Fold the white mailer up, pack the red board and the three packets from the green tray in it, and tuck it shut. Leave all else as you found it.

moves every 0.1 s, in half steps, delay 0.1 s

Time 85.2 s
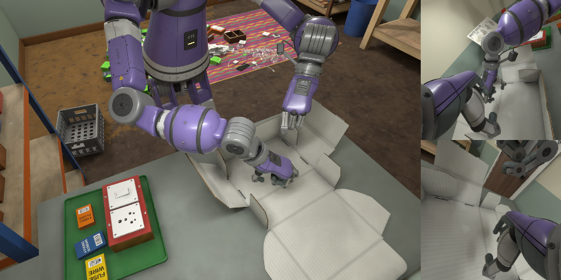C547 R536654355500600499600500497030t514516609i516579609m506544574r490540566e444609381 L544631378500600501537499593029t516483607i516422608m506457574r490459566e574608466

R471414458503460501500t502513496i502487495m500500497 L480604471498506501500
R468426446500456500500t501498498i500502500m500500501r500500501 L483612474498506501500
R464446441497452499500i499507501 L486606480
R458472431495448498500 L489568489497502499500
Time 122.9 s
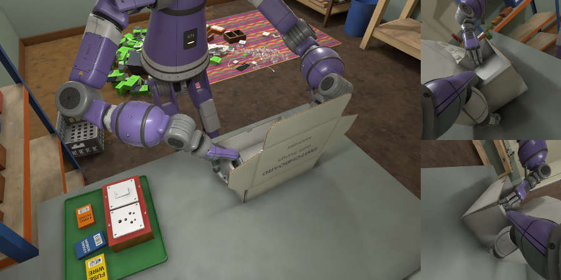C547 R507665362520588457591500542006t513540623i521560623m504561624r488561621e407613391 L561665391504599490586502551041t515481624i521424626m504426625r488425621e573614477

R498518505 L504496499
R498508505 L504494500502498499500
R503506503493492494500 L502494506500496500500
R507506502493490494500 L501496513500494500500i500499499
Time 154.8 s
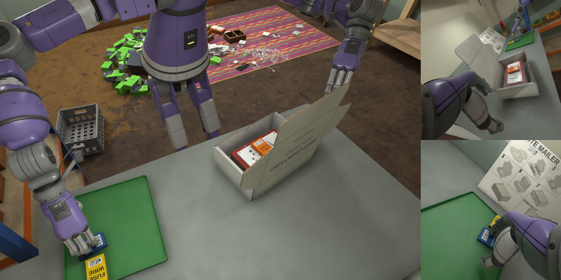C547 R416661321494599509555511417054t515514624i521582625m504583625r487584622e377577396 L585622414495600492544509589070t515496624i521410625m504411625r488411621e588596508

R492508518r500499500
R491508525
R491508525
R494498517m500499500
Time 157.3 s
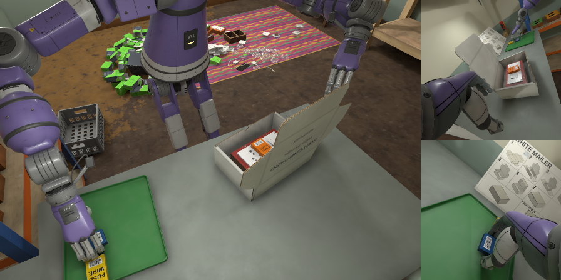C547 R421665319500600498550499414049t515514624i521579625m504578625r487579622e377580396 L585622414495600492544509589070t515496624i521410625m504411625r488411621e588596508

Rt500504500i500495500m500496500r500495500
Rt500504500i500495500m500496500r500495500
Rt500504500i500495500m500495500r500495500
Rt500499500i500495500r500495500
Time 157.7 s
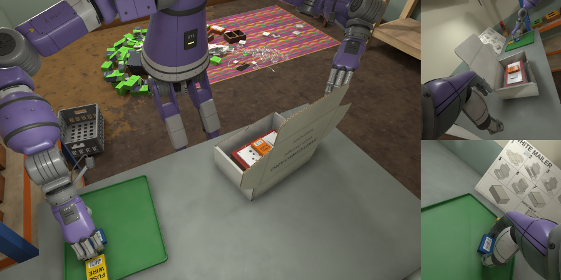C547 R421665319500600498550499414040t515518624i521573625m504573625r487574622e377580396 L585622414495600492544509589070t515496624i521410625m504411625r488411621e588596508

Rt500504500i500499500m500499500r500499500
Rt500514498i500495499m500499499r500498499
Rt501524495i500492498m500497499r500498499
Rt501525494i500489497m500495498
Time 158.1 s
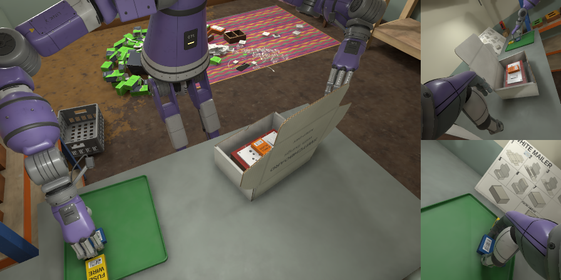C547 R421665319500600498550499414038t516519625i521571625m504572625r487572622e377580396 L585622414495600492544509589070t515496624i521410625m504411625r488411621e588596508

Rt501524494i500486497m500492498
hold
hold
R501466502
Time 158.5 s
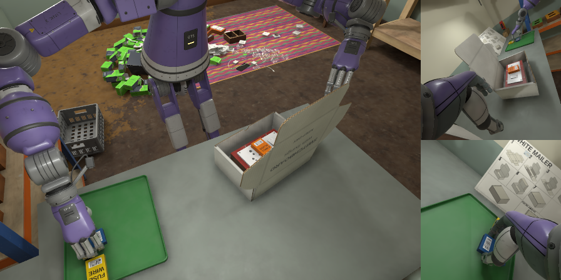C547 R421665319500600498550499414037t516520624i521571625m504572625r487572622e377580396 L585622414495600492544509589070t515496624i521410625m504411625r488411621e588596508

R503432503
R507416508
R519418516
R544438526503498501500
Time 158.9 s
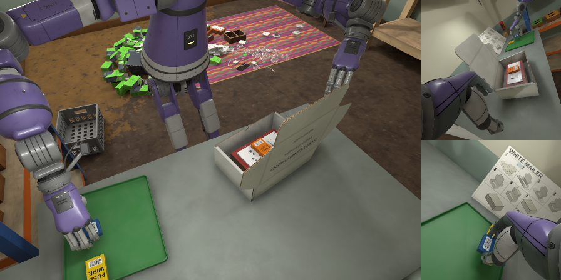C547 R422651320500600498550498414037t516520624i521571625m504572625r487572622e375570397 L585622414495600492544509589070t515496624i521410625m504411625r488411621e588596508

R570462535505498502500
R586480544505498502500
R593486545505496502500
R594488549505496502500t499524494
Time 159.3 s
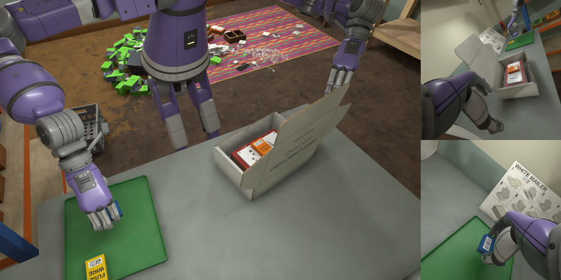C547 R440643329498600502552503415037t516520624i521571626m504572625r487572622e375570396 L585622414495600492544509589070t515496624i521410625m504411625r488411621e588596508

R594488547505496502500e523558482
R594490547505496502500e532562479
R596490548505496502500
R597490550505496502500
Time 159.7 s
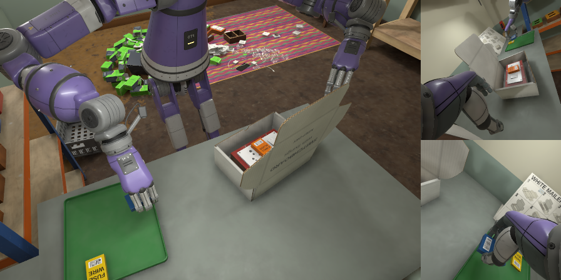C547 R460641340496600505554506416037t515520624i521571625m504572625r487572622e382583392 L585622414495600492544509589070t515496624i521410625m504411625r488411621e588596508

R596490553
R593490551503498503500
R591490550503496503500
R591490550503496501500
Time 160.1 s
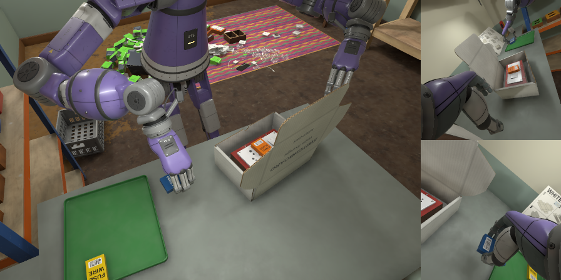C547 R478639350494600507555509417037t515520624i521571625m504572625r487572622e392594388 L585622414495600492544509589070t515496624i521410625m504411625r488411621e588596508

R591492550
R593494551497496499500
R591498552495496498500
R593502556493496494500e586532494
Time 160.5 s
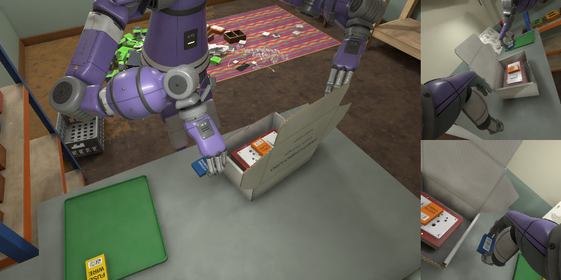C547 R500637362495600506558508419037t515520624i521571625m504572625r487572622e415607383 L585622414495600492544509589070t515496624i521410625m504411625r488411621e588596508

R593504556493498494500e585530499
R590504555491498493500e586528505
R584510551491496493500
R560534537494498496500
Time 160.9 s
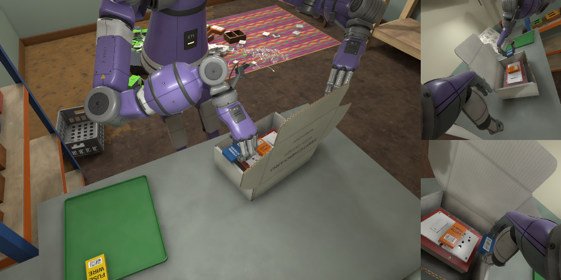C547 R518638372499600501559501419037t515520624i521571625m504572625r487572622e429612383 L585622414495600492544509589070t515496624i521410625m504411625r488411621e588596508

R534554521497500497500
R514558509
R506546504
R507530506
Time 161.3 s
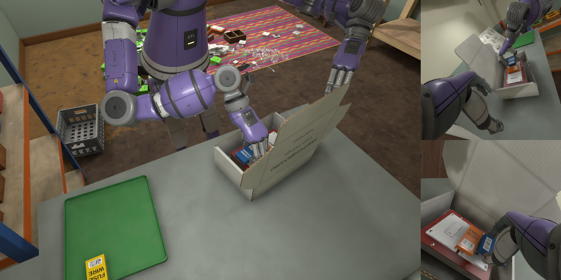C547 R524648376500600498559499420037t515520624i521571625m504572625r487572622e436617387 L585622414495600492544509589070t515496624i521410625m504411625r488411621e588596508

R511516506
R509506505
hold
hold
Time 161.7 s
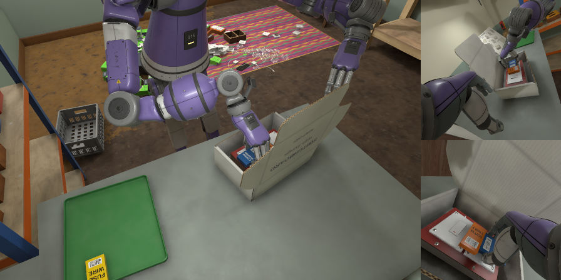C547 R526651377500600498559499420037t515520624i521571625m504572625r487572622e437619389 L585622414495600492544509589070t515496624i521410625m504411625r488411621e588596508

hold
Rt500512498i499493499m500496499r500498500
R499498498t500501500i500499500m500499500r500499500
Rt500499500i500501500m500501500r500501500
Rt500499500i500502500m500502500r500502500
Rt500499500i500503500m500503500r500503500
Rt500498500i500503500m500503500r500503500
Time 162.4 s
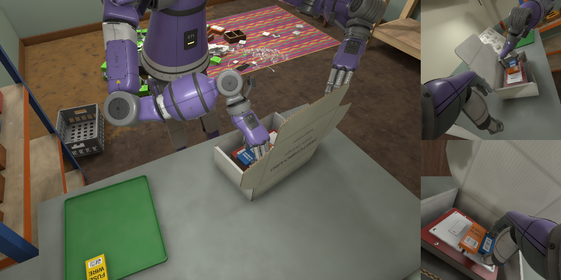C547 R526651377500600498560499420041t515517625i521573626m504573625r487573622e437619389 L585622414495600492544509589070t515496624i521410625m504411625r488411621e588596508

Rt500492500i500508500m500508500r500508500
Ri500509500m500508500r500509500
Rt500495500
hold
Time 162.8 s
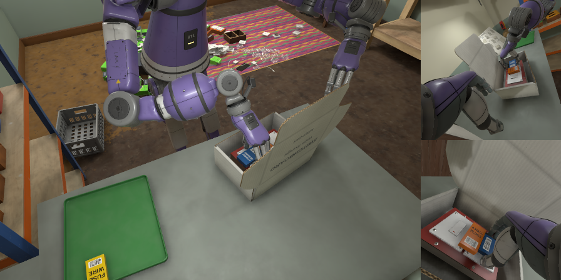C547 R526651377500600498560499420056t515511625i521582626m504582625r487582622e437619389 L585622414495600492544509589070t515496624i521410625m504411625r488411621e588596508

hold
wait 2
R500498500
R497476499
R496438500
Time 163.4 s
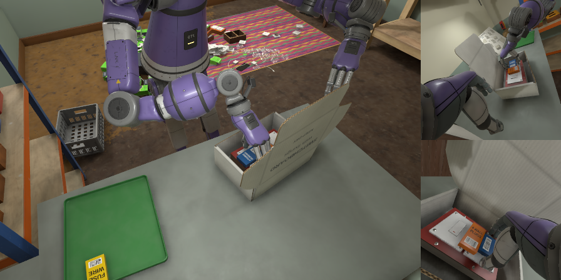C547 R526649377500600499560499420058t515510625i521583626m504583625r487584622e437618388 L585622414495600492544509589070t515496624i521410625m504411625r488411621e588596508

R480426488503500501500e498470473
R455450473506502504500e468468474
R432476454507504506500
R420492445507504506500
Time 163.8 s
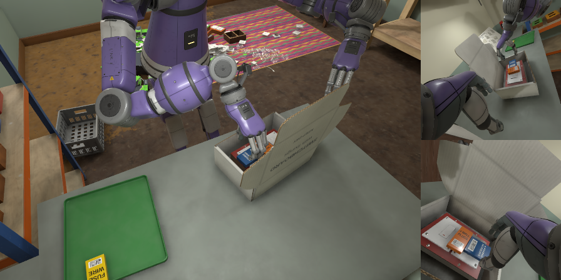C547 R517638371498600501558502419058t515510625i521583626m504583625r487584622e431612384 L585622414495600492544510589070t515496624i521410625m504411625r488411621e588596508

R415498441509504505500
R412496440509506505500
R409498439506506504500
R413506442503504503500
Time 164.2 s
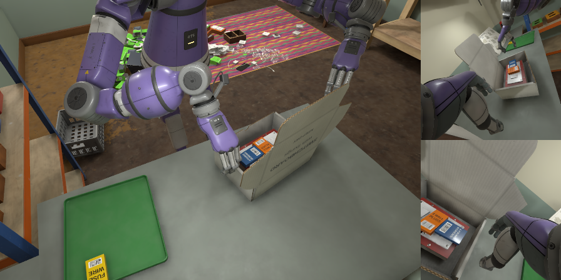C547 R498638359495600507555508417058t515510625i521583626m504583625r487584622e414607383 L585622414495600492544510589070t515496624i521410625m504411625r488411621e588596508

R412508440503506503500e421460507
R413510437501506502500e426456510
R416512439498506501500
R418516438497506499500
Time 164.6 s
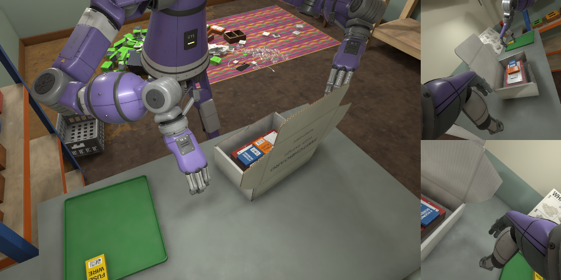C547 R480640346494600508552510415058t515510625i521583626m504583625r487584622e398598386 L585622414495600492544510589070t515496624i521410625m504411625r488411621e588596508

R416520439497506497500
R415522441497506497500
R412522440495506498500
R416522440495506498500
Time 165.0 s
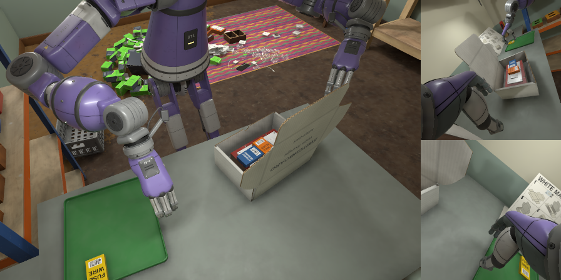C547 R463644335496600506549507413058t515510625i521583626m504583625r487584622e389592389 L585622414495600492544510589070t515496624i521410625m504411625r488411621e588596508

R418520440495506498500
R418520440495508498500
R418520440495508498500
R417520442495506498500
